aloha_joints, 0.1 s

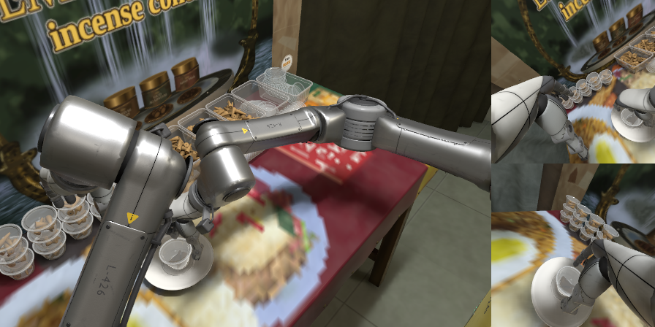R joints 79 21 -58 84 -126 74 -125, 620 161 48, -5 13 -99, 92 38 0, 49, tips 11 7 134, 16 97 136, 7 47 76, -11 44 68. L joints 63 55 -17 120 64 -116 54, 615 278 265, 0 0 -100, -100 0 0, 104, tips 9 10 133, 25 -112 135, 6 -113 135, -11 -113 131. Torso joints 479. Camera 177 414 721, 51 -54 -67, -74 -68 -2
[1.099, 0.956, -0.297, 2.098, 1.120, -2.017, 0.951, 1.00, 0.009, 0.010, 0.133, 0.025, -0.112, 0.135, 0.006, -0.113, 0.135, -0.011, -0.113, 0.131, 1.381, 0.361, -1.006, 1.459, -2.207, 1.296, -2.177, 0.47, 0.011, 0.007, 0.134, 0.016, 0.097, 0.136, 0.007, 0.047, 0.076, -0.011, 0.044, 0.068, 0.479]

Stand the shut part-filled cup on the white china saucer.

[1.099, 0.957, -0.297, 2.098, 1.120, -2.017, 0.951, 1.00, 0.009, 0.010, 0.133, 0.025, -0.112, 0.135, 0.006, -0.113, 0.135, -0.011, -0.113, 0.131, 1.381, 0.361, -1.006, 1.459, -2.206, 1.297, -2.177, 0.47, 0.011, 0.006, 0.134, 0.016, 0.095, 0.135, 0.007, 0.047, 0.080, -0.011, 0.044, 0.071, 0.479]
